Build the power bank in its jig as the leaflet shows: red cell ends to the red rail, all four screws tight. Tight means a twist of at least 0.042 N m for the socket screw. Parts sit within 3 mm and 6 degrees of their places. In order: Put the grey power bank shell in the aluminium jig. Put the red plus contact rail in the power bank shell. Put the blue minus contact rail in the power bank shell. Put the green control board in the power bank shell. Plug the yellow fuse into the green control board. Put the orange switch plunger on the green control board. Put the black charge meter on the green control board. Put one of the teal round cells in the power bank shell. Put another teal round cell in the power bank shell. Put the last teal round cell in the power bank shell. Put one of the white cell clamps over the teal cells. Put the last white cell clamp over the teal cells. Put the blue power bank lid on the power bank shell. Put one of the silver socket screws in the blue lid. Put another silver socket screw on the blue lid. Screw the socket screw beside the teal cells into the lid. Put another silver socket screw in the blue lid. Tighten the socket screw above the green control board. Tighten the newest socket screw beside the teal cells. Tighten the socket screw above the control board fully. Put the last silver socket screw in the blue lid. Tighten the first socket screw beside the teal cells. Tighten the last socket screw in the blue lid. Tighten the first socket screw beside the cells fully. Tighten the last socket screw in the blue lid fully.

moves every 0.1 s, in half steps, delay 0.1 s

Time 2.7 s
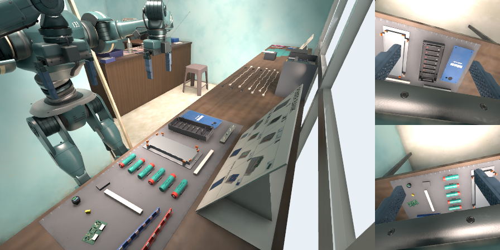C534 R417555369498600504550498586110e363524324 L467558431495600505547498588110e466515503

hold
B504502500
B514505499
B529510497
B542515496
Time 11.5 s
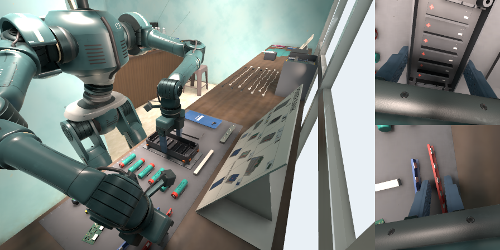C534 R480615304520593532587499450022e405548319 L482609381495600504549499587084e504541451

hold
hold
hold
hold
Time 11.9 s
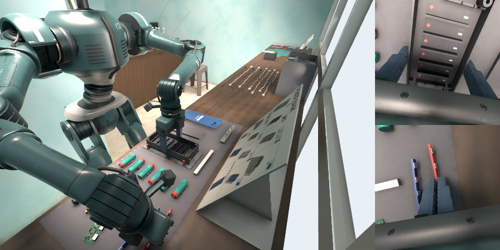C534 R480614304520593532587499450003e405548319 L482609381495600504549499587084e504541451

hold
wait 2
L501502502500500500514
L501502502500500500508
hold
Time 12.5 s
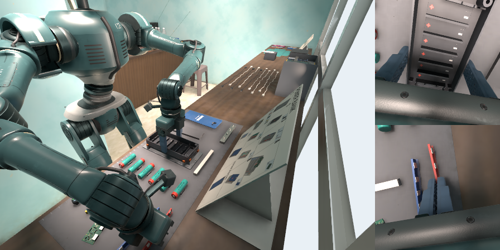C534 R480614304520593532587499450002e405548319 L482609382494600505549499587092e504541451

hold
L500492500
L500478500
R500492500 L500466500
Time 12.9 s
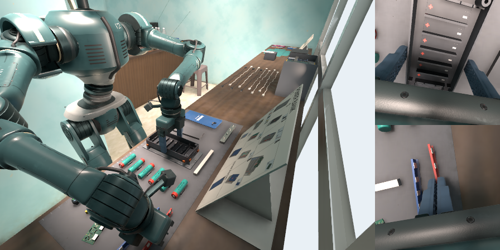C534 R480614304520593532587499450002e405548319 L482607382495600504549499587092e504540452

R501478502 L498464501
R500456507500496500500 L501472504500494500500
R498434514497490500500 L506484508500484500500
R495436536496476501500 L512496519501468502500
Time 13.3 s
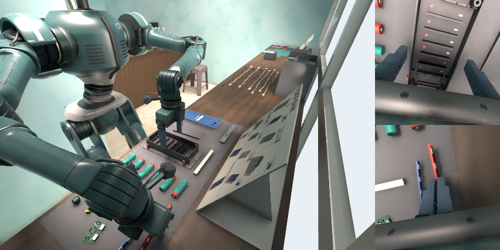C534 R480606305519593532588498453002e403545317 L483601382494600504544499590092e505537453

R494456568491458502500 L515502529501454502500
R491480597490440503500 L520502540500438500508
R491492617491424502500 L527500549502422499500
R488498627492418503500 L532500559502410499500
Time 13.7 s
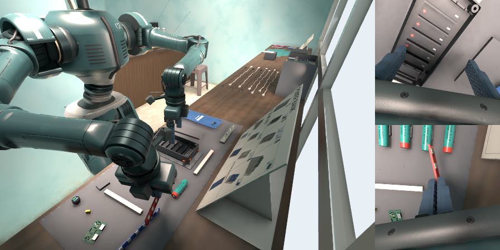C534 R479600323506595530600497492002e403542317 L486601389493600502502498600100e509538460

R488502630495416504500 L534500565500400500500
R486502631499416506500 L538500569500394500500
R485502632505414506500 L539502568500392500500
R487500628508418507500 L539506568500392500500e510502573
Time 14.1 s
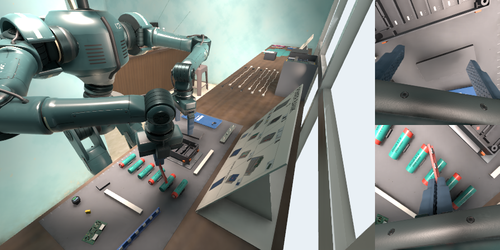C534 R477600350485595526586500551002e412543321 L494601402494600496434499575100e512539475

R489498618509426508500 L538506567500392500500e506498568
R494498598509440508500 L539508568501392502500
R497498565508460504500 L536510568501394502500
R498500534507478502500 L536512568502392499500
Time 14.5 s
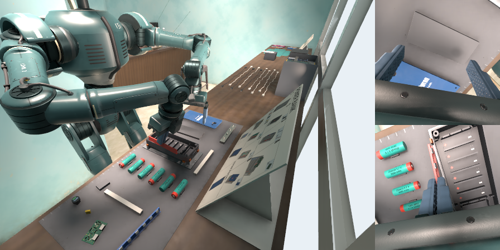C534 R476600371470593521556499583002e423545329 L503603414497600493400498507100e513539491

R498500514 L534514565502394499500
R500500503 L533516560500400500500
R500500500500500500500 L531516554500410500500
L528514547500424500500
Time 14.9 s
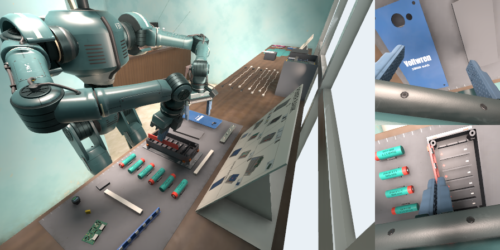C534 R475600372469593521553498585002e424545329 L512606427503600493421498439100e511541504

L521512537500440500500
L513508528500456500500
L508506517500472500500
L504504509502486499500
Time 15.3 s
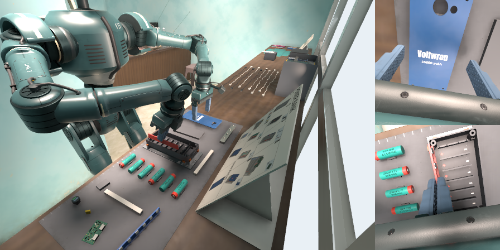C534 R475600372469593521553498585002e424545329 L516608434505600494446498416100e509542510

hold
L501500502500500500500
hold
hold
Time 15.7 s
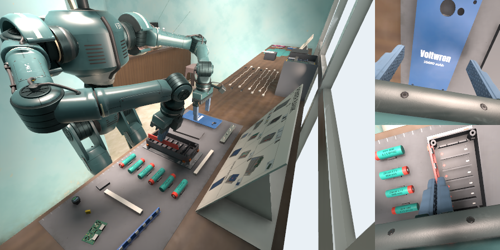C534 R475600372469593521553498585002e424545329 L516608434505600495448498415100e509542510

R503510500496500495500
R505520504494502489500
R504526502
R503526500
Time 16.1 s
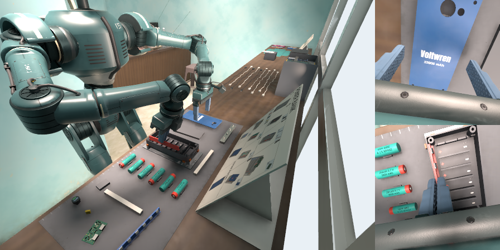C534 R476603373473594519553498585002e424546329 L516608434505600495448498415100e509542510

R499520498
R499512498
R496506501
R494502502
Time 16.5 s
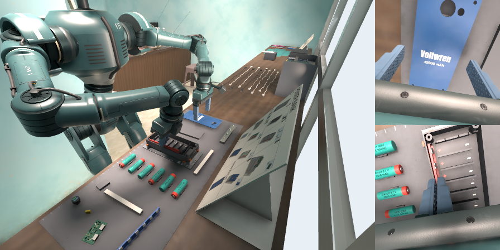C534 R476606373473594519553498585002e423548329 L516608434505600495448498415100e509542510

hold
R498500501
hold
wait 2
R500500500500500500514
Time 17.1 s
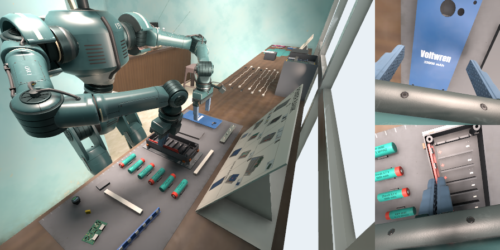C534 R475606373473594519553498585002e423548329 L516608434505600495448498415100e509542510

R500500500500500500507
hold
hold
hold
